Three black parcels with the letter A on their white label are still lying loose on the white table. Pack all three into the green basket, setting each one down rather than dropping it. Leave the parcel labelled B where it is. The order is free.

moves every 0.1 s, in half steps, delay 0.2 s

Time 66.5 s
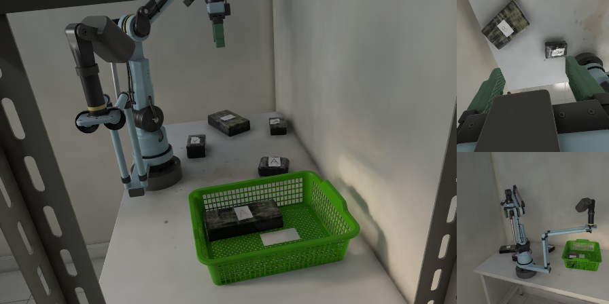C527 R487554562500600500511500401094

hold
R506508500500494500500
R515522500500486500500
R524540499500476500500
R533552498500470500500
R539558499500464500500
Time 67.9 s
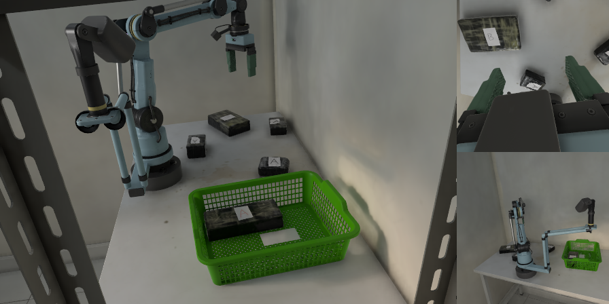C527 R508586561500600500571500429094

R544564499501460498500
R544562499500460500500
R543564500500458500500
R541564500500458500500
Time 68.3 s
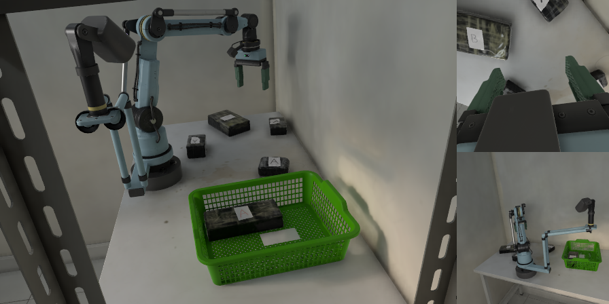C527 R516597561500600500586500449094

R541564500500460500500
R542562498500462500500
R539558499500464500500
R533550498500470500500
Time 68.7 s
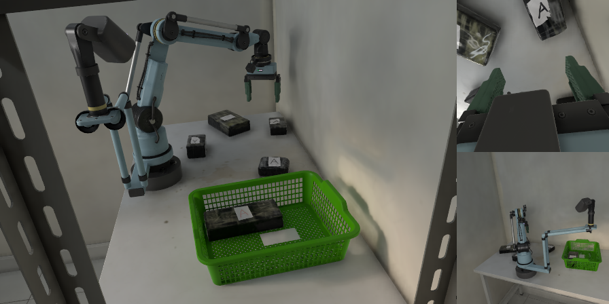C527 R524611561500600500597500475094

R528542501500474500500
R519528501501482498500
hold
hold
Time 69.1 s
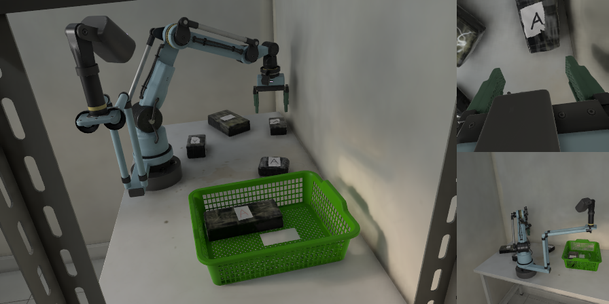C527 R530619561500600500600500494094

hold
R505516513
R512534524
R513554527
R509564519498498499500
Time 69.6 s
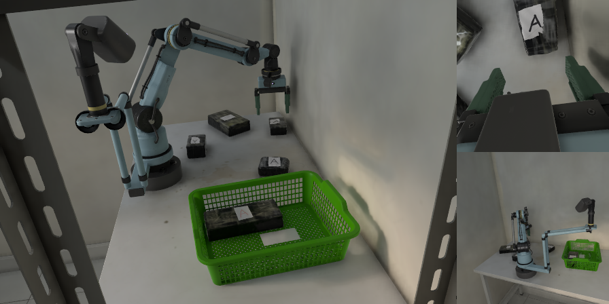C527 R531622562500600500600500494094

R504564510
R501558503500500500460
R500544500500502500460
R501532498500500500460
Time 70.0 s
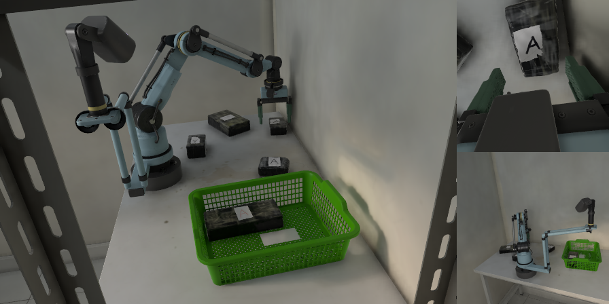C527 R532634566500600499600500495094

R500518500500500500460
R500506500500500500460
R500502500500500500490
R500500500500500500490
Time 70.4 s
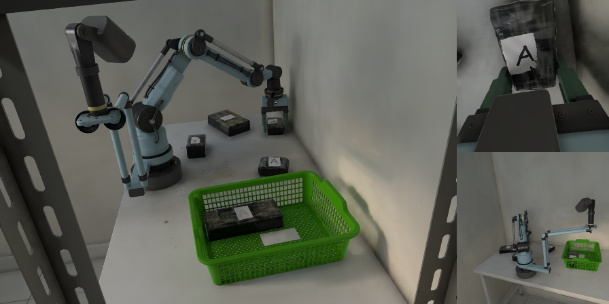C527 R532640566500600500600500495066

R500500500500500500490
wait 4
R500480496
R498460488
R497448464500498500500
R495448439
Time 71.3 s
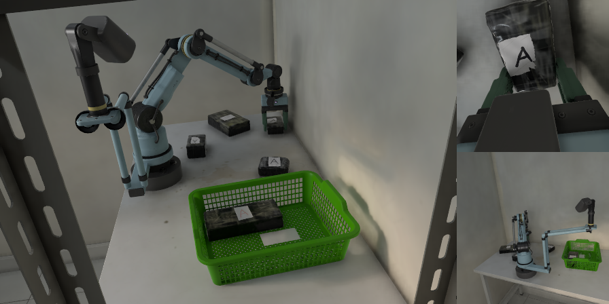C527 R532636565500600499600500495066

R492454414500496500500
R490462398
R489470391499496502500
R487474389499496502500
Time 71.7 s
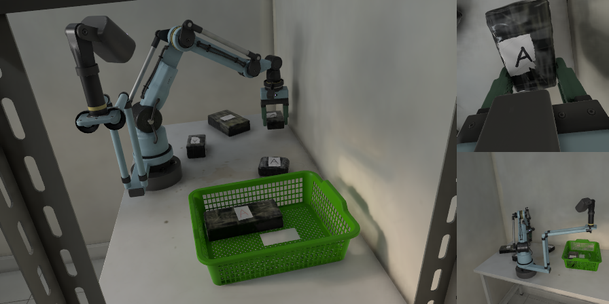C527 R531626546500600500600500497066

R489478391500496500500
R488480387500496500500
R489482390500496500500
R488482387497494501500
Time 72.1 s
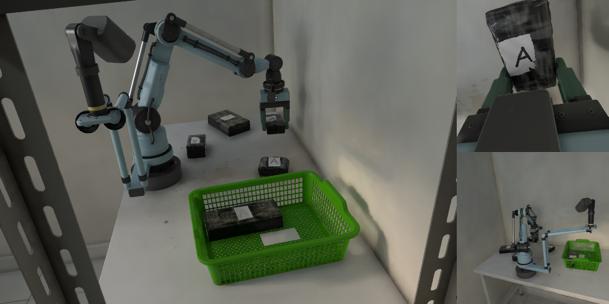C527 R528622527500600500600500500066

R489482390
R489482390500496500500
R489482390500496500500
R490482388500496500500
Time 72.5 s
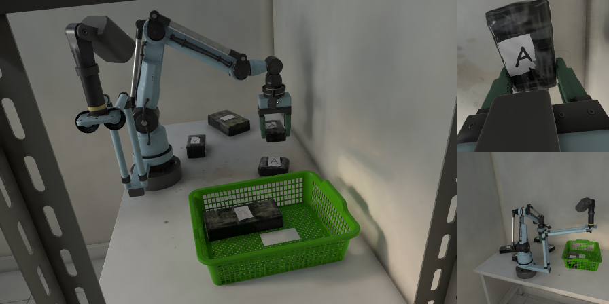C527 R526618504500600500600500503066

R488482387497496501500
R489482390498496499500
R489480390500494500500
R490480388
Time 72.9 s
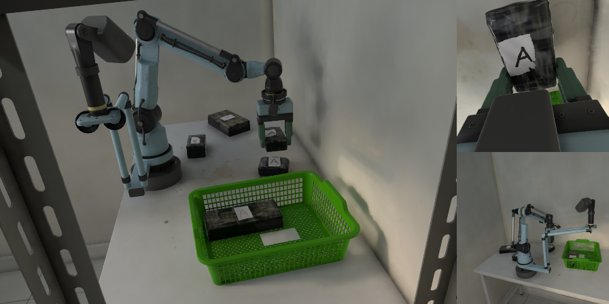C527 R524615481500600500600500506066

R488482387499496502500
R489482390498496499500
R490482388498496499500
R490482388498496499500
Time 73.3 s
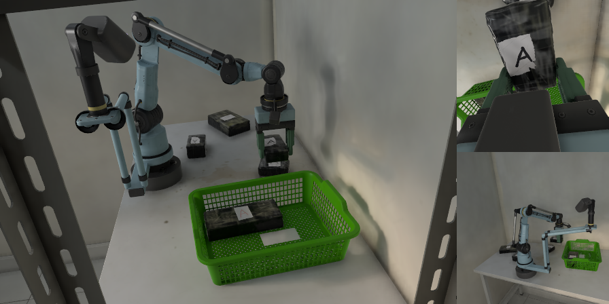C527 R521611458499600500600500510066

R489482390499496502500
R490482388500496500500
R490482388500496500500
R489482390498496499500
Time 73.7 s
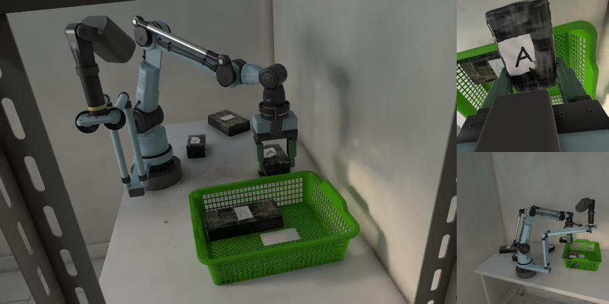C527 R519607436499600501599501513066

R490486388498494499500
R489492390
R489502396500496500500
R491514407
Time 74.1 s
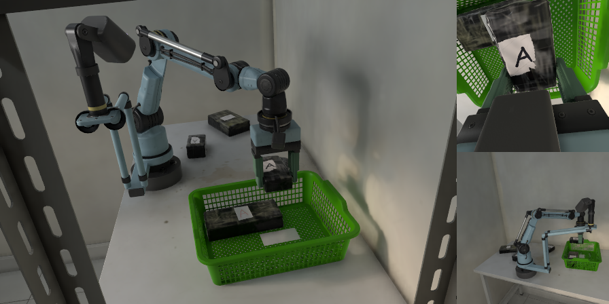C527 R517605413500600500599500516066

R495530433498498499500
R496538457498498499500
R499528480
R500512494
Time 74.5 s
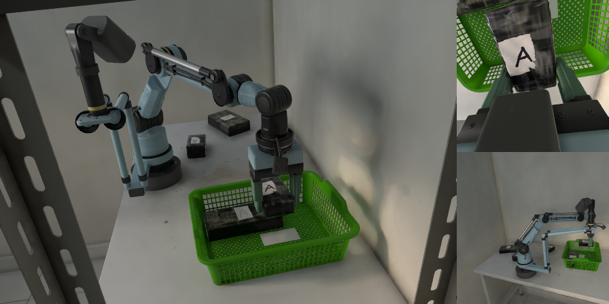C527 R515611398500600500598500518066

hold
hold
hold
hold
R497522501
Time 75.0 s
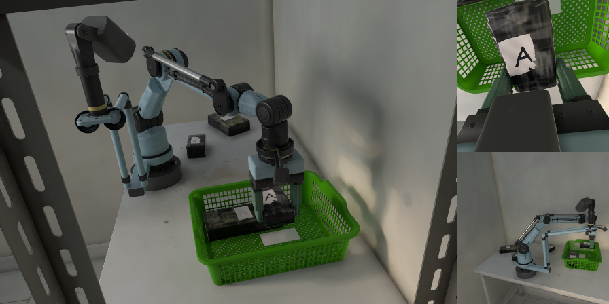C527 R515611397500600500598500518066

R495546502
R495568502
R497576503
R499578502
R499574502
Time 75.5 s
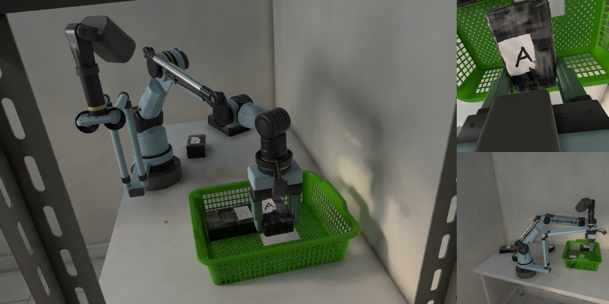C527 R515621398500600500598500518066

R500562500
R500548500
R500532500
R500520500500500500525
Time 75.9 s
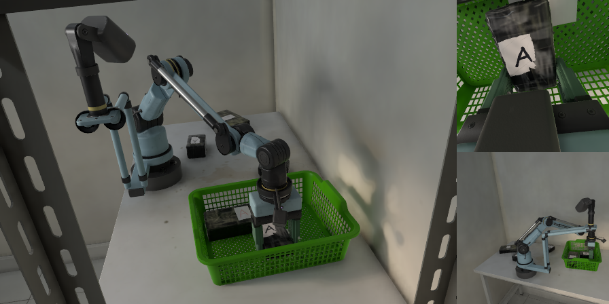C527 R514636398500600500598500518066

R500510500
hold
hold
hold
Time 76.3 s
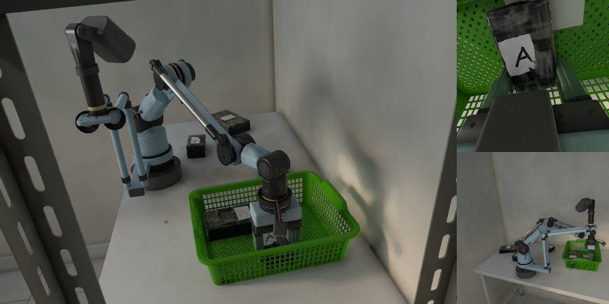C527 R514639398500600500598500518068

hold
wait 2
R500474500
R499446502500500500504
R497418507
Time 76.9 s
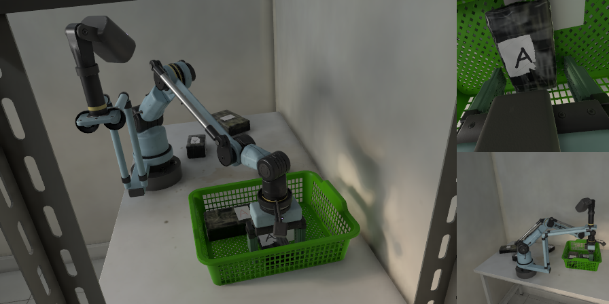C527 R514639398500600500598500518091

R492408518
R481414546502502501500
R468430573501502503500
R459452594501504503500
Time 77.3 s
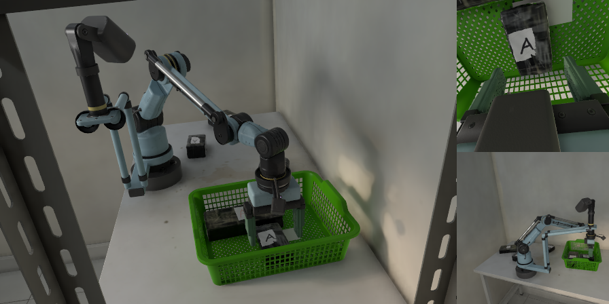C527 R513623401500600500598500518093

R455468603501504503500
R453482608501504503500
R451490608500504504500
R452494606500504504500
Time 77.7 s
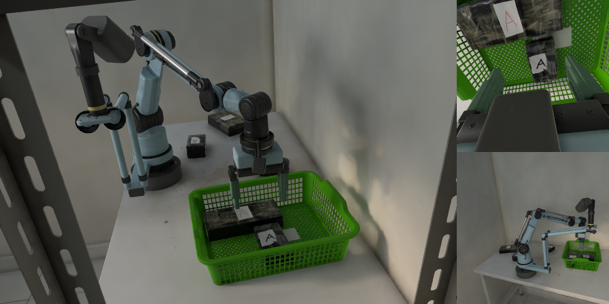C527 R504613423498600500599502515094

R453496608500504504500
R452498610
R451500609500504504500
R451500608
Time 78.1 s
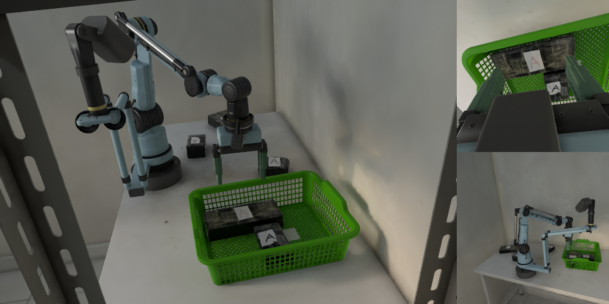C527 R496612442496600500599504513094

R451498608500504504500
R451498608500504504500
R451498608498504504500
R452498606497504503500
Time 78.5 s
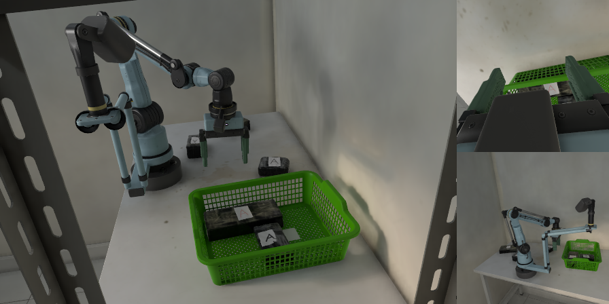C527 R484612466493600499599507510094

R451496608497504503500
R453496608496504500500
R456496607496504500500
R461498601494504498500
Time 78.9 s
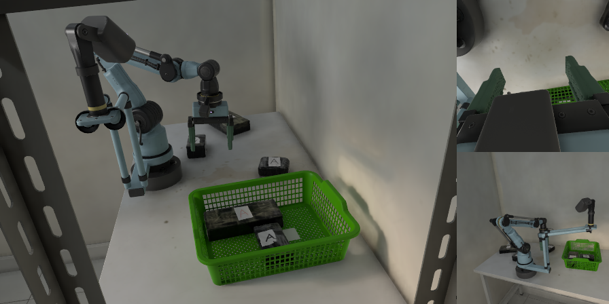C527 R476611485492600496599508507094

R463498595494504498500
R466498594495504496500
R470498594495504496500
R472498594496504494500
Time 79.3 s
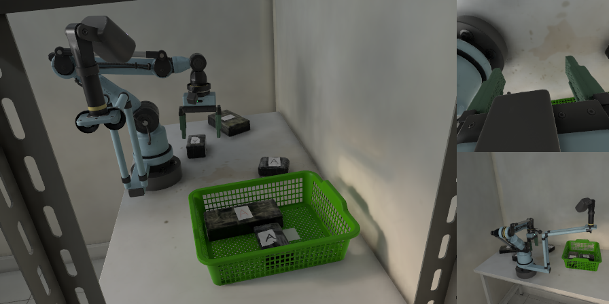C527 R468611505494599491600507504094

R474502595496502494500
R476510590498502495500
R482520575500502496500
R486524555500502496500
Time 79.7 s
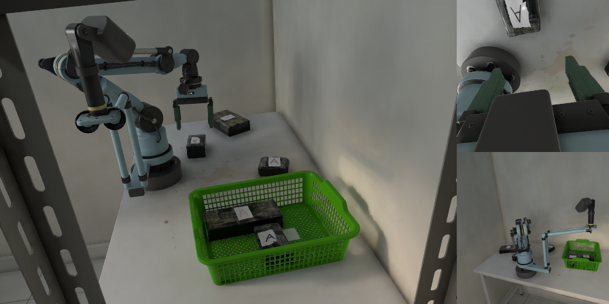C527 R462611524498599487600502502094

R494516530501502498500
hold
R501500503
hold
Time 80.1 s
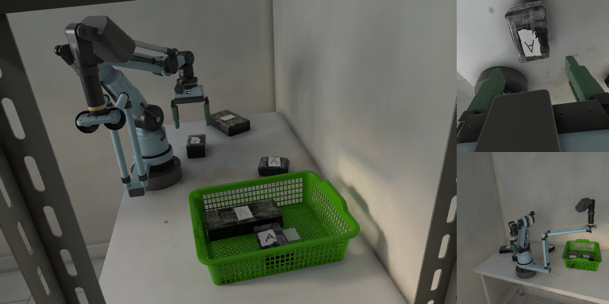C527 R460615533500599486600500501094

hold
R499512508
R499530517
R500550522500498500500
R499562517
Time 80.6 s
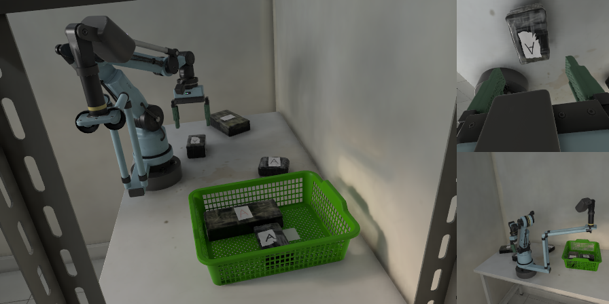C527 R459617534500599486600500501094

R501564509
R499560502500500500460
R501548498500500500460
R500536496500500500460
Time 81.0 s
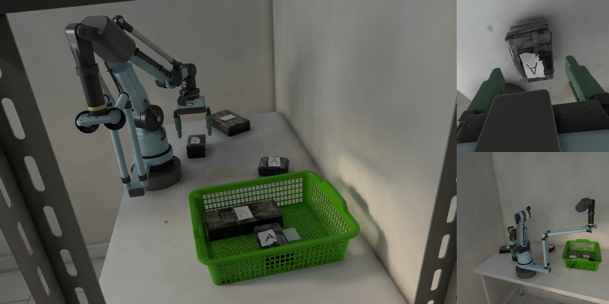C527 R459629537500599486600500502094

R502520496
R500508500
R500502500500500500460
R498500499500500500490
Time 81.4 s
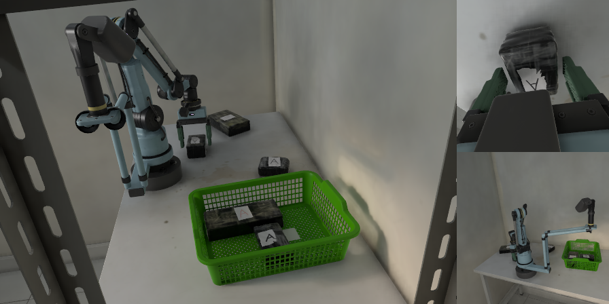C527 R460635536500599486600500502072

R500500500500500500490
R500500500500500500490
hold
hold
hold
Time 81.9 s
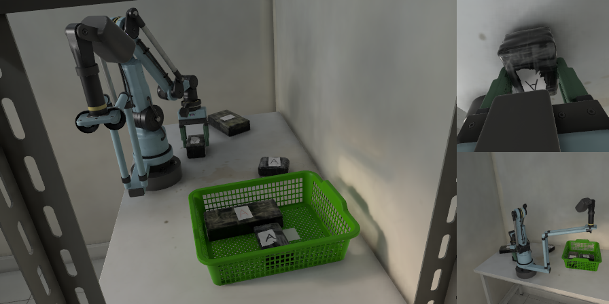C527 R459635536500599486600500501068

hold
R502486490500502500500
R506470474500506500500
R515464448499514502500
R525464424499522502500
R529466404501528503500
R530466396501530503500
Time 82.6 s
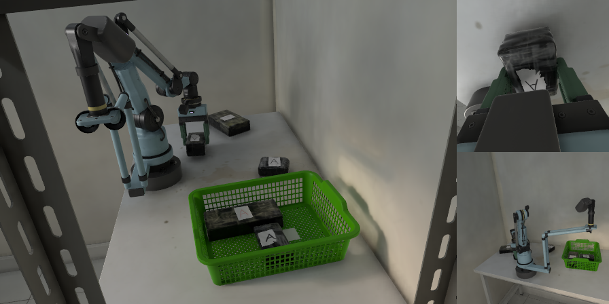C527 R462630529498599486600501495068

R531466394501530503500
R531466394499530502500
R530466396499530502500
R532464396501530503500
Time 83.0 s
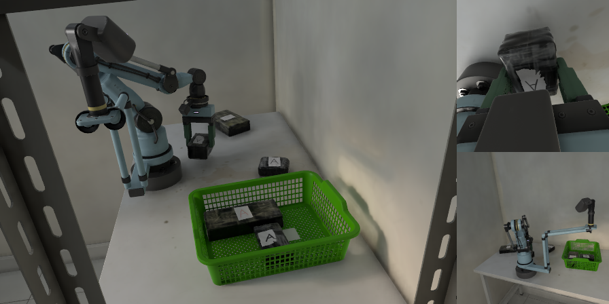C527 R468623509493599489597504475068

R535464395501530503500
R536464392499532502500
R534462391497534501500
R532462390497534501500
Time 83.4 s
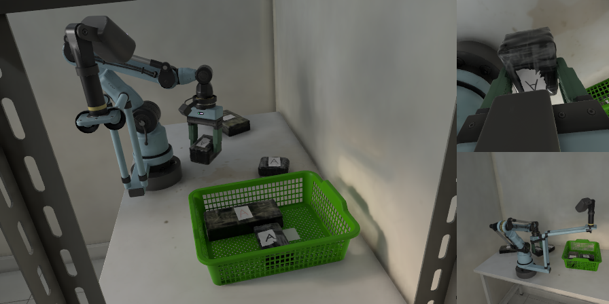C527 R474616488489599493589506455068

R532462390498532499500
R531464389498532499500
R529462389498534499500
R527462388496534500500
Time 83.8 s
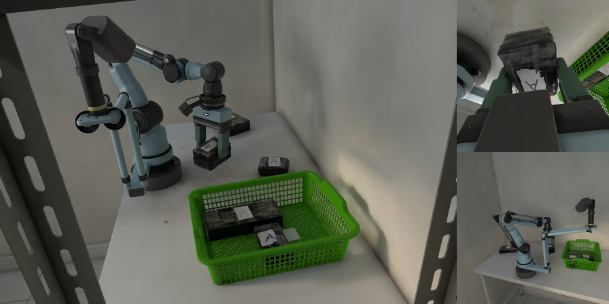C527 R480609466488599496576506435068

R522462388496534500500
R521462387496534500500
R519462387496536498500
R517462386494536500500
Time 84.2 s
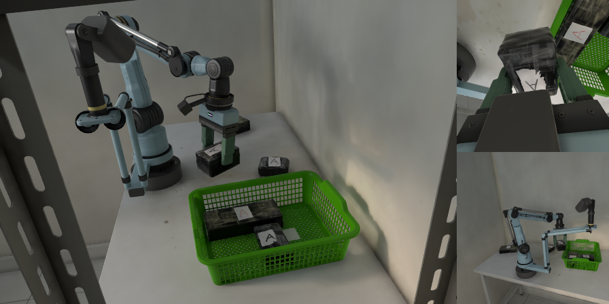C527 R485601443487599497558506419068

R516470381494536500500
R516480383494536500500
R515504391494534500500
R512528408496528500500
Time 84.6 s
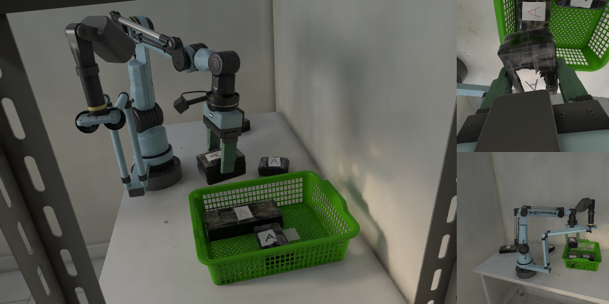C527 R488594420486599498536503407068

R510550435496520498500
R504558463498512499500
R503544486498504499500
R502520496
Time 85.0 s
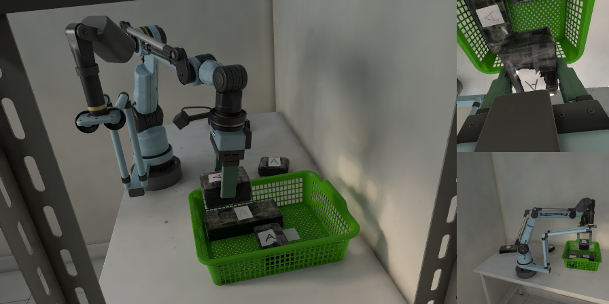C527 R490600404486599498519501402068

hold
hold
R500498500
R500508500
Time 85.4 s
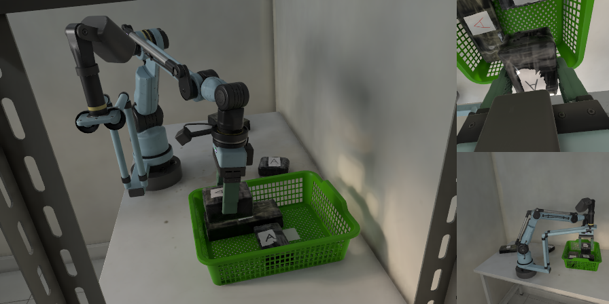C527 R490605403486599498518500402068

R500530500
R501554498
R501574498
R500584500
R500584500
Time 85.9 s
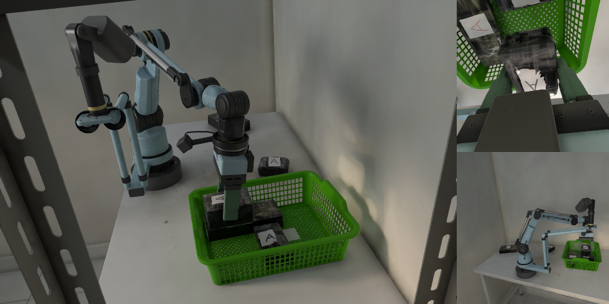C527 R490612403486599498518500402068

R500576500
R500562500
R500546500
R500530500
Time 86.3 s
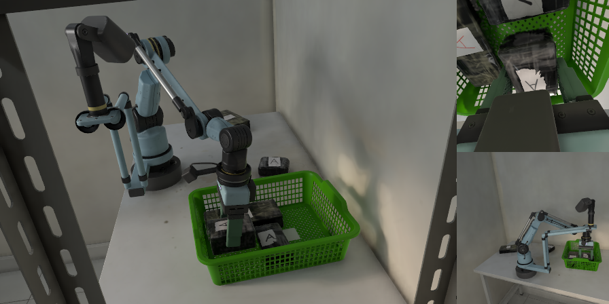C527 R490630403486599498518500402068

R500518500500500500512
R500508500
hold
hold
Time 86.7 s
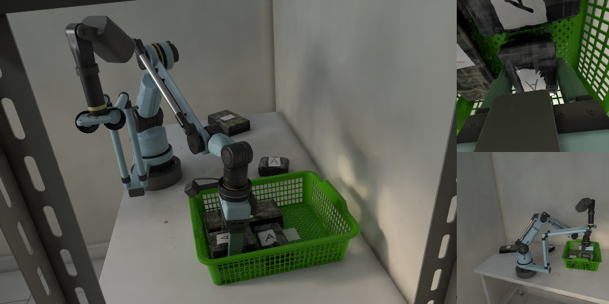C527 R490635403486599498518500402068

hold
hold
R500500500
hold
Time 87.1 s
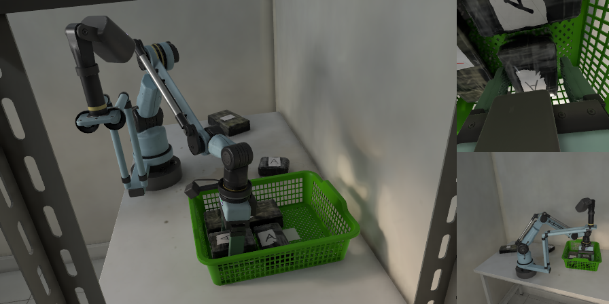C527 R490635403486599498518500402080

hold
R500476500
R500448500500500500515
R502424505500502500500
R506414518498502499500
R514420545499506497500
R525434571497510497500
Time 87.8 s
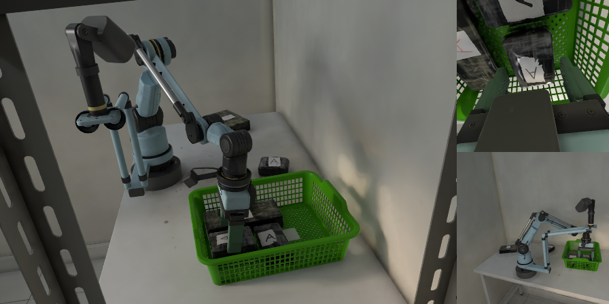C527 R490624403486599498517500402080

R532456591498512495500
R534474601496512494500
R535490605498514495500
R536498606499514493500
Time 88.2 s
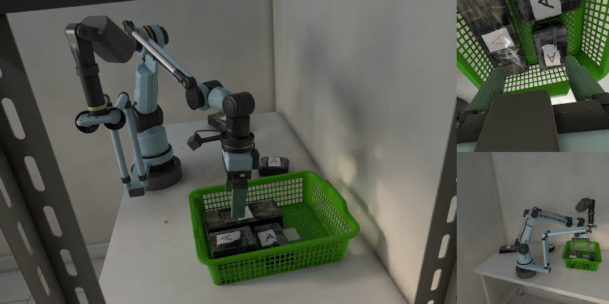C527 R495612418489599496511498401094

R537502608500514494500
R537506608500514494500
R536508608500514494500
R536508608500514494500
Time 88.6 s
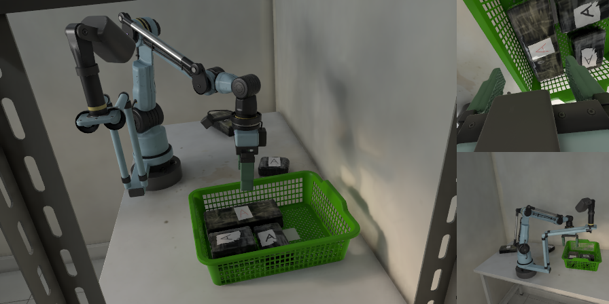C527 R503611443493600496500495400094

R533506609502514494500
R533508609504514495500
R533510609504514495500
R534512607504514495500
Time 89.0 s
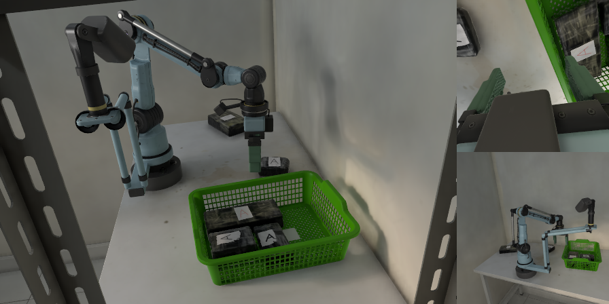C527 R509613462496600496491496401094

R530514601504512495500
R527516591503510497500
R520524571503508497500
R517528554503506497500
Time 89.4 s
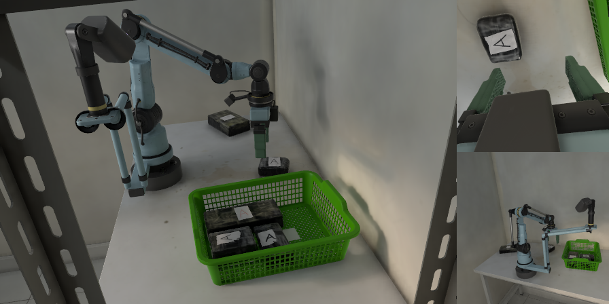C527 R515615483499600498482498402094

R507520529503504499500
hold
hold
hold
